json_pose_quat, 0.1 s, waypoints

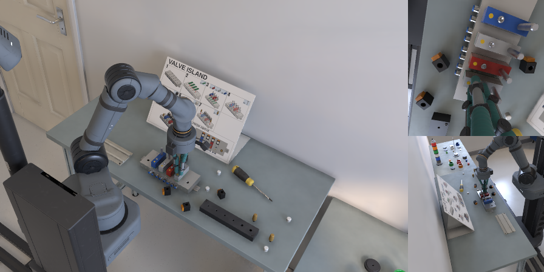R 403 -50 931, 0 0 -100, 49 87 0, 7. Base. Camera -434 -607 2087, 63 35 -69, 55 -83 7
{"arm": {"position": [0.403, -0.050, 0.931], "rotation": [0.000, 0.254, 0.967, 0.001], "gripper": 0.007}, "base": [0.000, 0.000, 0.000]}

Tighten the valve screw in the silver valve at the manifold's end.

{"arm": {"position": [0.403, -0.051, 0.932], "rotation": [0.000, 0.223, 0.975, 0.001], "gripper": 0.014}}
